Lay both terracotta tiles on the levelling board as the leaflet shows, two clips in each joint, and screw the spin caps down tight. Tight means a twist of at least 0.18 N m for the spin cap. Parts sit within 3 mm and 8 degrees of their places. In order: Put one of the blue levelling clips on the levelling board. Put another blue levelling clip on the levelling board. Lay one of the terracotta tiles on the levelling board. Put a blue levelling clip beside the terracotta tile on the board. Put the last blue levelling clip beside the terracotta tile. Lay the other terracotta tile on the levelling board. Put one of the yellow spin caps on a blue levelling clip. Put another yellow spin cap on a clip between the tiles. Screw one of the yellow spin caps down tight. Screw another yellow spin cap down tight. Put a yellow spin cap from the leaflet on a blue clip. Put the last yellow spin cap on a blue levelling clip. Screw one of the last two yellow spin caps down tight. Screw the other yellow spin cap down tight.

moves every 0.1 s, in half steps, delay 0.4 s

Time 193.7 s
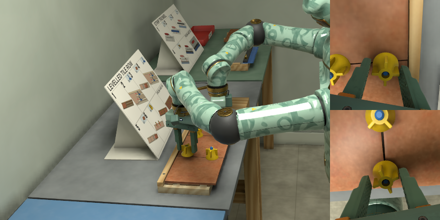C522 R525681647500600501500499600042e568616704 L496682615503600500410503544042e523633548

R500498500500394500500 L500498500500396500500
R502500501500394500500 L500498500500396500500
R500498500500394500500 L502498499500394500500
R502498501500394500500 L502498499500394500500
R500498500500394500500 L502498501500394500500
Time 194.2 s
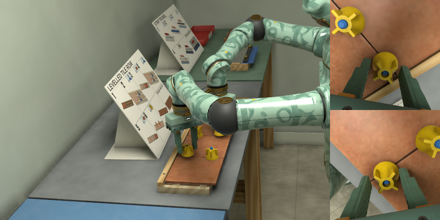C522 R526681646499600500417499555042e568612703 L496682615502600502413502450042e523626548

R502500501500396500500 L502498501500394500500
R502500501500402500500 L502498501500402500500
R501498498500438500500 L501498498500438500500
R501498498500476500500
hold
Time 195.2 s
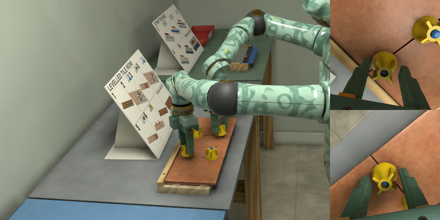C522 R526681647499600499436499423042e568607702 L496682614499600501540502408042e523615549

R502498501500546500500 L501500498500546500500
R502500499500586500500 L501500498500586500500
R502500499501606498500 L502500499500606500500
R502500501500610500500 L502500499500608500500
R502500501500610500500 L502500499499608502500
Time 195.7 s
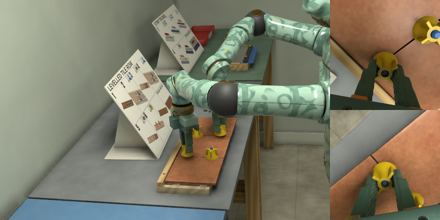C522 R526681647499600499435499424024e568607702 L496682614498600502538503407024e523616548

R502500499500610500500 L502500499500610500500
R502500499500610500500 L502500499498610499500
R504500499500608500500 L502500499498608499500
R504500499500608500500 L502500499500610500500
R504500499501610498500 L502500499500610500500
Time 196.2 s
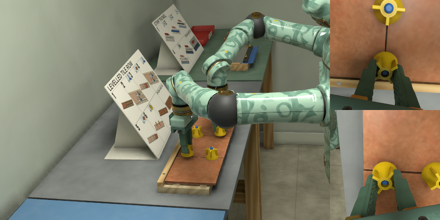C522 R526681647499600500400499506024e568610703 L496682614500600503450503413024e523623547

R502500499499610498500 L502500499500610500500
R504500499499610498500 L502500499500610500500
R504500499500610500500 L502500499500610500500
R505500497500610500500 L502500499500610500500
R505500497501610498500 L502500499498608499500
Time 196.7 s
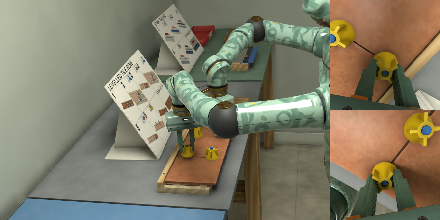C522 R525681647499600501443499582024e568614704 L496682615502600502401503487024e523630547

R505500497499610498500 L502500499498608499500
R505498497499608498500 L502500499500610500500
R505498497499608498500 L502500499500610500500
R503500497499610498500 L502500499500610500500
R505500497498610499500 L502500499500610500500e509532511
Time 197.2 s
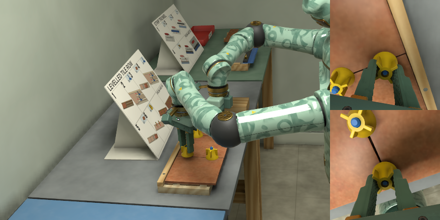C522 R525682647499600501549499587024e568619705 L496682615503600499444502583024e524637548

R505498497500610500500 L503500497500608500500
R503500497499610498500 L503500497500608500500
R503500497499608498500 L503500497500610500500
R503500497498602499500 L502500499500602500500e504512507
R503500497500564500500 L501500498498564499500
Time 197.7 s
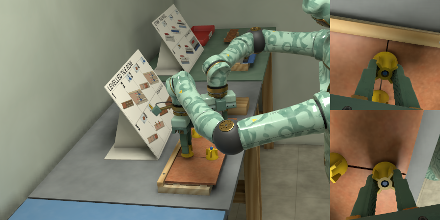C522 R525682647500600501600500504024e568624706 L496682615500600497542502591024e525644551

R502498499498524499500 L501500498498524499500
hold
hold
R503498497500498500518 L501500496500498500518
hold
